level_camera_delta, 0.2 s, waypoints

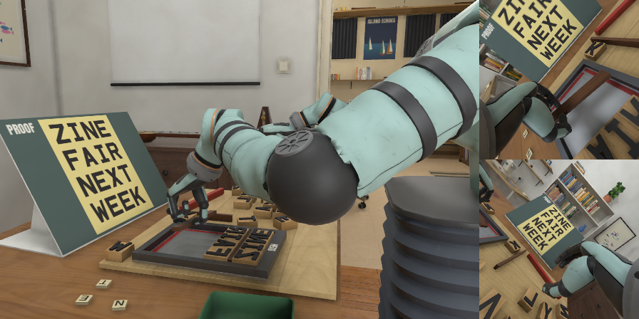R 51 155 922, -41 91 7, -89 -42 16, 41, tips 13 12 104, 18 65 105, 4 66 105. L -96 245 663, 9 100 -3, 93 -10 -36, 7, tips 14 -25 90, 15 -51 92, 5 -38 53. Base. Camera 313, 0 17 99, 100 0 0

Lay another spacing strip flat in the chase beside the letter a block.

R498500492500501500493t500506500i500497500m500495500 L510485505492495477493t501496499i500505499m500500500 B501500500
